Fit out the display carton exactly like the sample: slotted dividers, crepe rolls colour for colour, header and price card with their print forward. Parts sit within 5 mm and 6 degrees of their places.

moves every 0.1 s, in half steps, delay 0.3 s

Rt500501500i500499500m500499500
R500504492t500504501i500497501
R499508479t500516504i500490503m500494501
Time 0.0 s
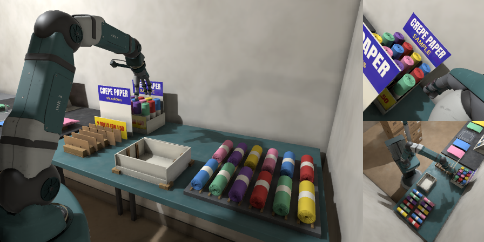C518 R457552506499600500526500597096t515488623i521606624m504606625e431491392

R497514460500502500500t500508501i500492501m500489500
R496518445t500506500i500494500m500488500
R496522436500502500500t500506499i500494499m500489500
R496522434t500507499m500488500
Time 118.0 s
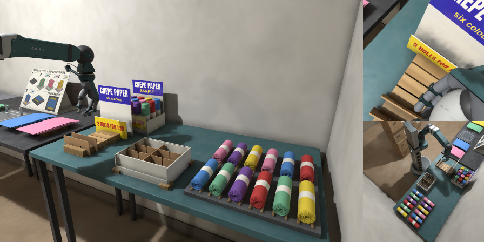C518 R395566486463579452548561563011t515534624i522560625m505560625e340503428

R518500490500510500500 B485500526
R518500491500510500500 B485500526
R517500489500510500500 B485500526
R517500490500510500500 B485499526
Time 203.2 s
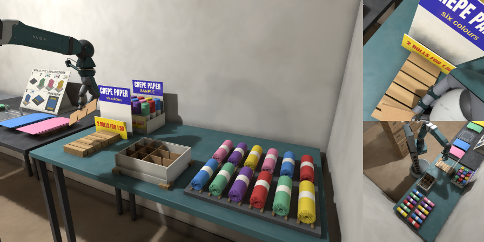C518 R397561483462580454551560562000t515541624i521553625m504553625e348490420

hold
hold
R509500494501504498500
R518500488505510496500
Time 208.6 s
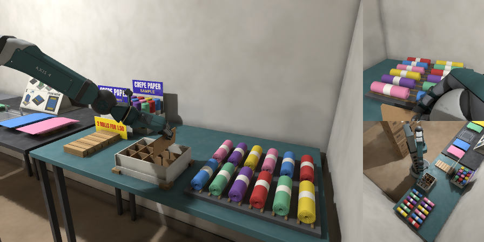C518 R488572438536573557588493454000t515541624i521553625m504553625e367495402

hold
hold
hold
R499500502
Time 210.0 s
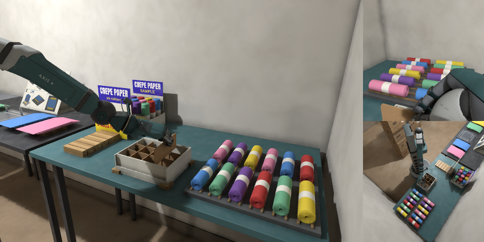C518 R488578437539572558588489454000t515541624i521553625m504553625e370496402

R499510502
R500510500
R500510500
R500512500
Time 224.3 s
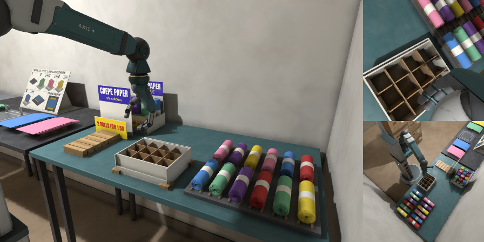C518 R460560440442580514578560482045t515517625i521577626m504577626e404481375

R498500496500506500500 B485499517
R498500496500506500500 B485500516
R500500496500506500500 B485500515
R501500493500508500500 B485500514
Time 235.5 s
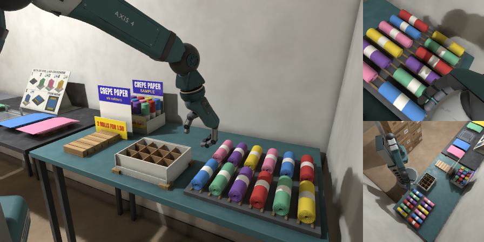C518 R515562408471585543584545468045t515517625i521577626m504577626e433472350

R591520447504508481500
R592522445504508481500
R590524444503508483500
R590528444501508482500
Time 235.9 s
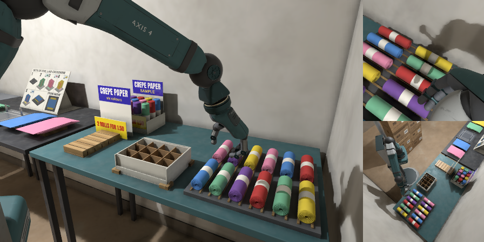C518 R534565397483587547586536464045t515517625i521577626m504577626e441476348

R589528446501506482500
R588526447501506482500
R587526449501506482500
R584530447500506484500
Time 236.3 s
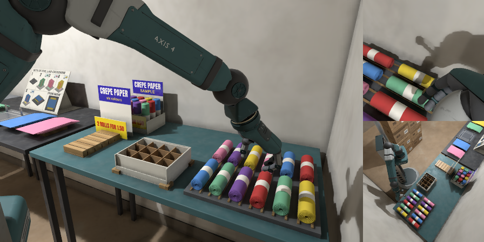C518 R554570386497587549588526459045t515517625i521577626m504577626e451482346

R578546450500506484500
R566558458499504486500
R539556476
R514544492
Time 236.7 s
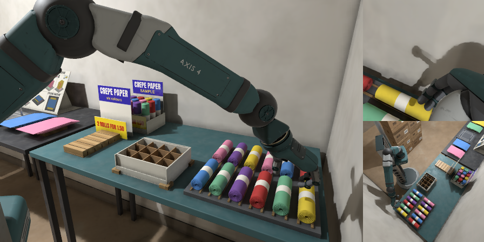C518 R572576376509587549588516456045t515517625i521577626m504577626e462491344

R501526498
hold
hold
hold
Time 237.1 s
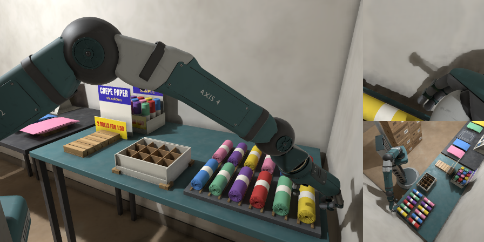C518 R581587370515586548588511454045t515517625i521577626m504577626e469500342

hold
R500504500
R500510500
R499512502
R497512501
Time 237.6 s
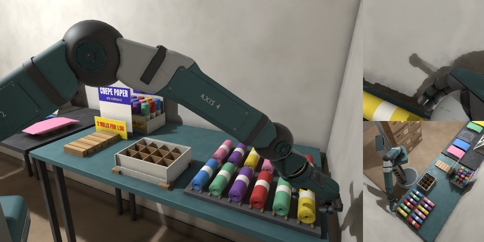C518 R581588370515586548588510454045t515517625i521577626m504577626e469501342

R497512501
R500514500
R500514500
R499512502
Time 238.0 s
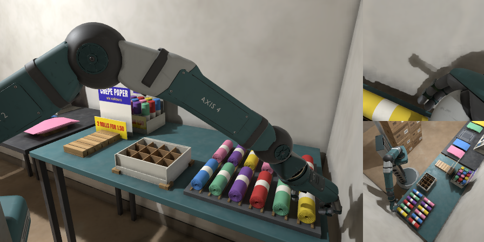C518 R581590370515586548588510454045t515517625i521577626m504577626e470501342

R499510502
R500510500
R500512500
R500512500
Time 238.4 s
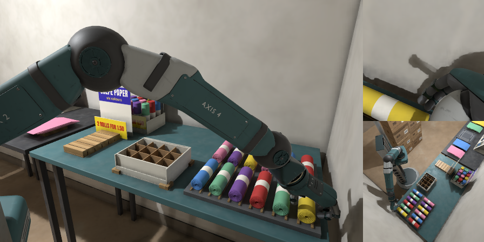C518 R581593370515586548588510454045t515517625i521577626m504577626e471503343

R500512500
R500510500
R498510499
hold
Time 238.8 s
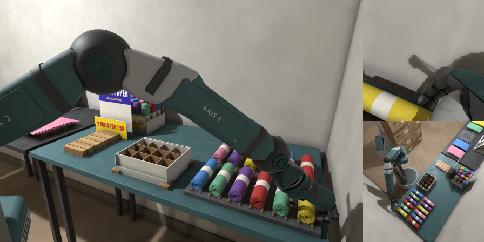C518 R581595370515586548588511454045t515517625i521577626m504577626e471504343

R500502500
hold
hold
Rt501507500i500494500m500494500
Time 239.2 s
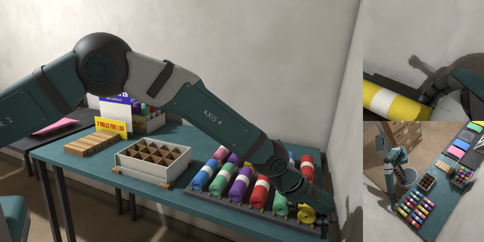C518 R581597370515586548588510454045t515517625i521577626m504577626e472505343

hold
Ri500494500m500494500
Rt500502499i500498499m500499499
Rt500509498i500495499m500498499
Rt501516496i499491498m500496498
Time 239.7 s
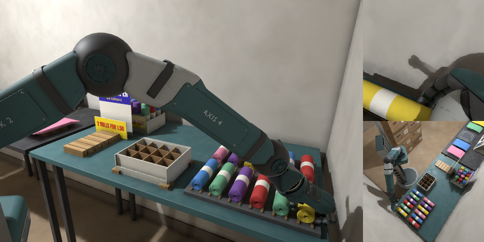C518 R581597370515586548588510454036t515521625i521573626m504573626e472505343

Rt501519495i499489497m500494498
Ri499487497m500493498
hold
hold
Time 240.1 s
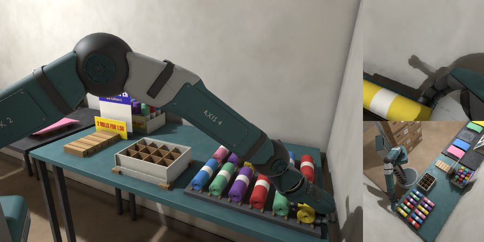C518 R581597370515586548588510454034t515523624i521572625m504572625e472505343

R498492499
R498482499
R498472499
R500466500
R500462500
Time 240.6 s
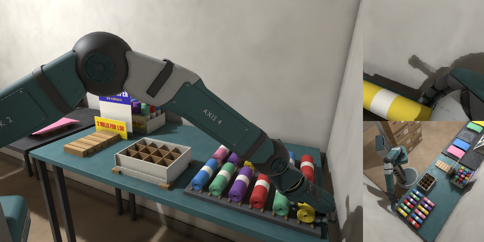C518 R581596370515586548588510454033t515523624i521571625m504572625e472505343

R500462500
R500472500
R500482500
R500492500
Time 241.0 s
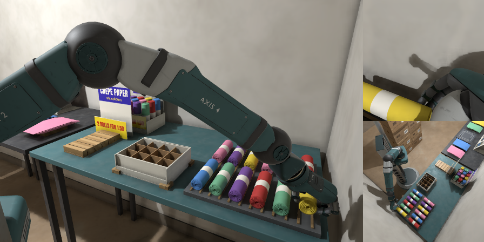C518 R581589370515586548588510454033t515523624i521571625m504572625e470501342

hold
hold
hold
R490490510498494496500
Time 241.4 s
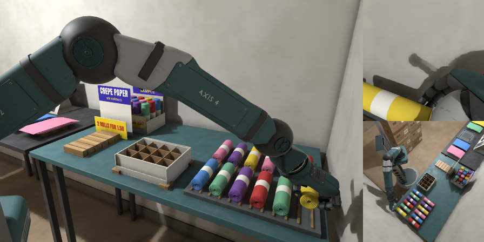C518 R581586370515586548588510454033t515523624i521571625m504572625e468499342

R479478520493488496500
R467464529490482494500
R459458534486476492500
R456454539484472491500
R457454542484472491500
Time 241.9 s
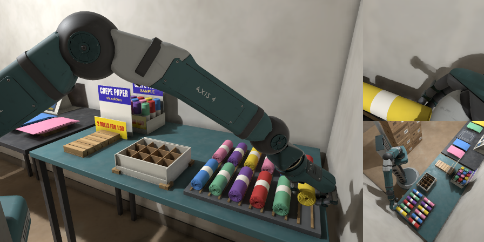C518 R579584372515587547590508458033t515523624i521571625m504572625e467497343

R456454544484474491500
R454454543484472491500
R454456540484474491500
R456460539484474491500
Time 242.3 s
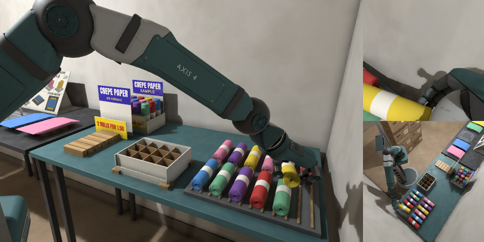C518 R570575379513591539597498474033t515523624i521571625m504572625e459488345

R458464540484474491500
R458466540483472490500
R459470539483474490500
R460474537484474488500
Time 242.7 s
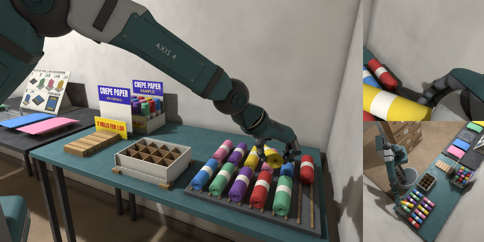C518 R561566386513594531599489494033t515523624i521571625m504572625e450481346

R463478536484474488500
R464478534484474488500
R466480534484476488500
R466480534484476488500
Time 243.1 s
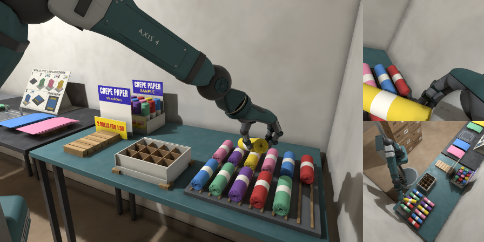C518 R553560394515596521597481515033t515523624i521571625m504572625e443476347

R466484534484476488500
R466486531485476486500
R464488530485476486500
R466488531485476486500
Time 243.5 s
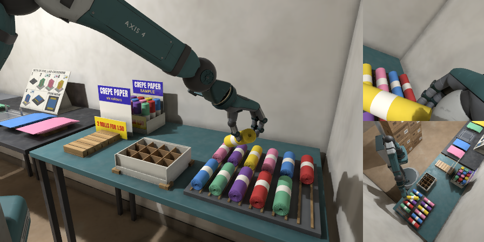C518 R546556400521597513591476535033t515523624i521571625m504572625e437473348

R467488529483476485500
R465490528483476485500
R463492527485476486500
R462492529486476485500
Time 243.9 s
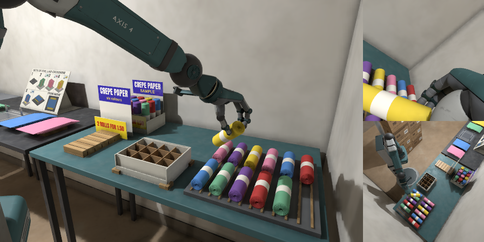C518 R539553406529595506580472553033t515523624i521571625m504572625e433471348

R466492531484476484500
R466494531484476484500
R466494531486476485500
R464492530486478485500
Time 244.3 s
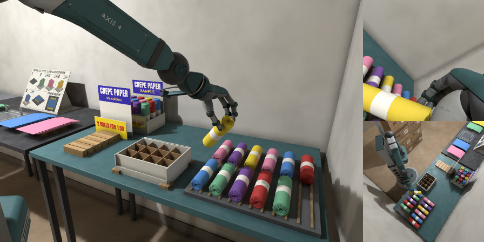C518 R532551411539592501566471569033t515523624i521571625m504572625e428469348

R464492530484476484500
R462494529485476482500
R461494531487478483500
R460494532487478483500
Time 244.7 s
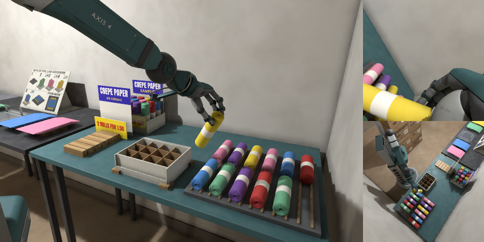C518 R526549417550587498550473582033t515523624i521571625m504572625e424468348

R462492533487476483500
R459494534486476480500
R457496535488476481500
R457496535488476481500
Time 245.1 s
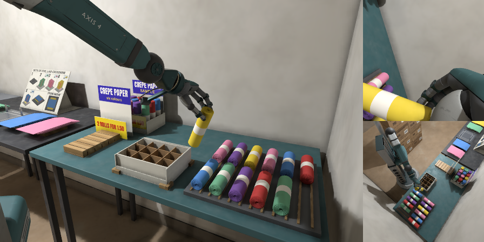C518 R519548423561579499532477592033t515523624i521571625m504572625e420467348

R454498536488476481500
R450500538489476482500
R446502541489476482500
R445502547489476482500
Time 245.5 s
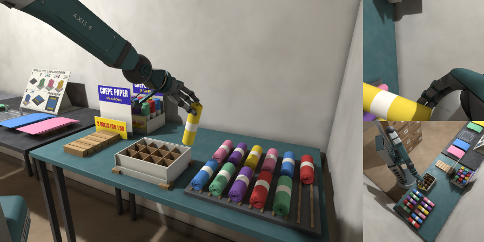C518 R511546430572570503512483598033t515523624i521571625m504572625e417466348

R440504551489474482500
R436508551491474483500
R435520548493476484500
R443530543495478485500
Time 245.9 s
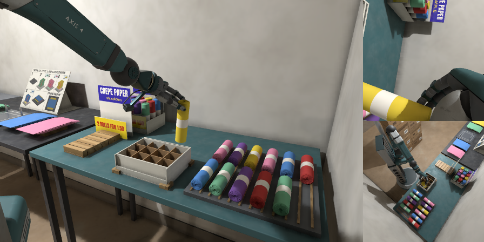C518 R500546439579560511493491599033t515523624i521571625m504572625e415466348

R465536528496486491500
R486534513
R495522504
hold
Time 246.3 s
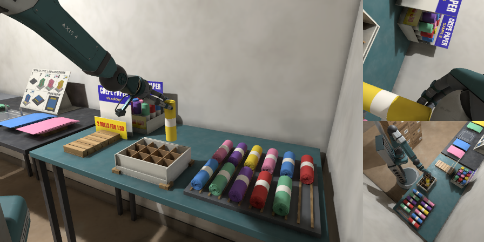C518 R488549449583551521476499597033t515523624i521571625m504572625e414466352

hold
hold
hold
R500502500499500502500
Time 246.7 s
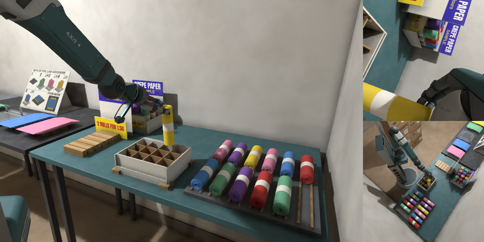C518 R486554450584550523473500596033t515523624i521571625m504572625e415467355

R499504497498502503500
R499506497499502506500
R499510497499502506500
R498512499
R500512500498500503500
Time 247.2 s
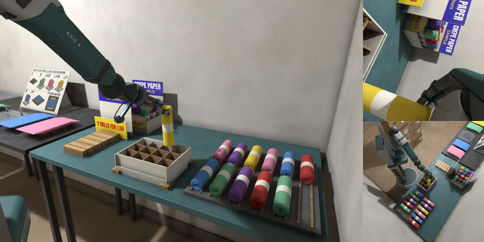C518 R486555450583552522474500597033t515523624i521571625m504572625e415467355

R500510500499500502500
R500510500
R500512500
R500512500
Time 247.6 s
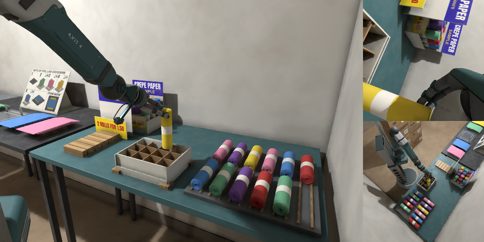C518 R486557450581554521475500597033t515523624i521571625m504572625e416468356

R500512500
R500512500
R500512500
R500510500t500517496i500488497
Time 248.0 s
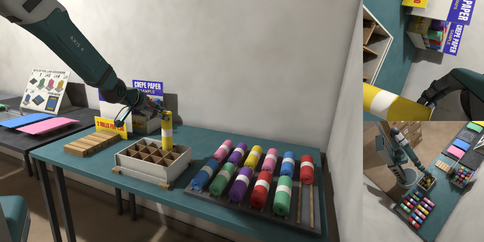C518 R486560450581554521475500597033t515523624i521571625m504572625e416468357

R500510500
R500512500
R500512500
R500512500
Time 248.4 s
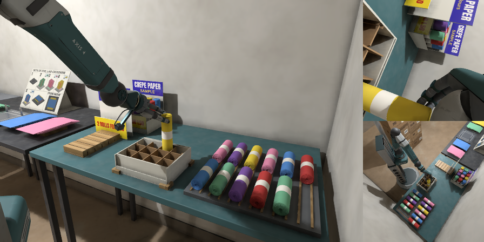C518 R486562450581554521475500597033t515523624i521571625m504572625e417469358

R500512500
R501512498
R501510498
R500510500
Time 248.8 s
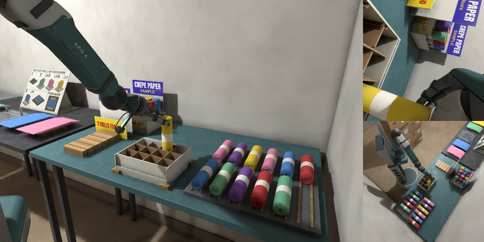C518 R486565450581554521475500597033t514523624i521571625m504572625e418470360

R500512500
R500512500
R500512500
R500510500
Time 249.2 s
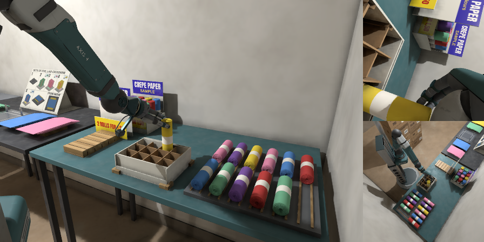C518 R486567450582554521475500597033t514523624i521571625m504572625e419471361

R500510500t502518496
R500510500
R500510500
R500510500
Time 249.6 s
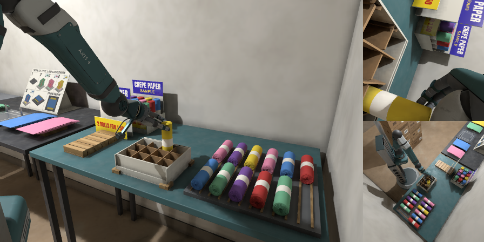C518 R486570450582554521475500597033t514523624i521571625m504572625e420472363

R500508500
R500508500
R500508500
R500508500
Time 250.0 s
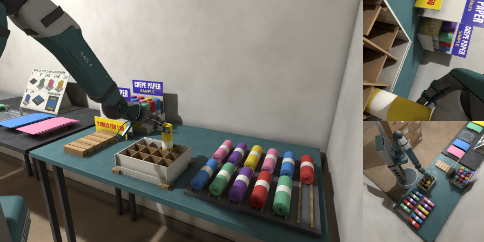C518 R486572450581554521475500597033t514523624i521571625m504572625e421472364

R500508500
R500510500
R500498500
R500498500
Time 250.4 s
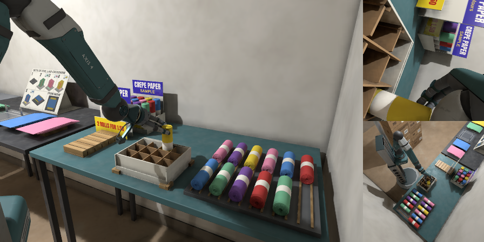C518 R486573450582554521475500597033t514523624i521571625m504572625e422473365

hold
hold
hold
Rt503518496
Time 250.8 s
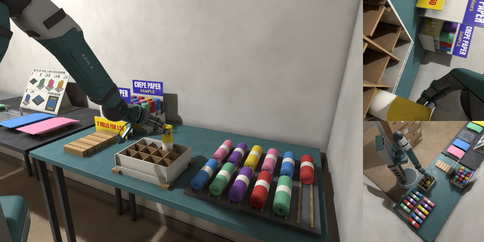C518 R486573450582554521475500597034t514523624i521571625m504572625e422473365

Rt502510498i500494499m500496499
Rt500501500i500499500m500499500
Rt500498500i500502500m500502500
Rt500496500i500504500m500504500
Ri500504500m500505500
Rt500497500i500503500m500503500
Ri500501500
Rt501498500i500501500
R500496500t501499500
